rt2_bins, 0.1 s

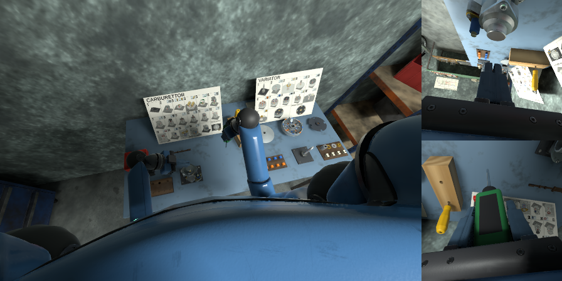R 443 -169 263, 28 13 -95, -40 92 1, 46. L 365 51 196, 0 -77 -64, 100 0 0, 2. Base. Camera 93 -12 930, 45 -9 -89, -20 -98 0

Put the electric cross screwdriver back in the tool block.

0 139 113 127 127 127 120 168 128 128 128 128 128 128 239 128 128 128
